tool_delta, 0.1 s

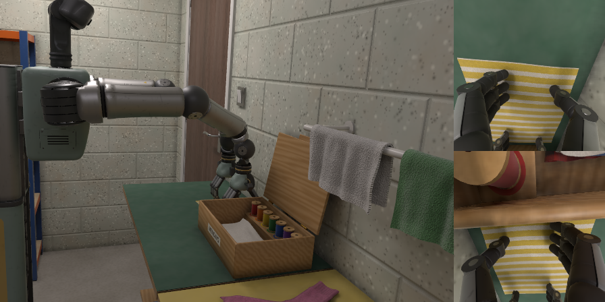R 82 501 1375, 1 100 0, -94 1 -33, 69, tips 0 -44 145, 23 42 147, 0 42 147, -23 43 147. L 31 500 1534, 2 100 0, 94 -2 34, 69, tips 0 44 145, 23 -43 146, 0 -43 147, -23 -43 146. Base. Camera 527, 1 20 98, 100 -6 0

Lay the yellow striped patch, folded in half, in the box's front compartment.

R500499498500500500501t500500500i500500500m500500500r500500500 L500501498500500500501t500501500i500500500m500500500r500500500 B500500500
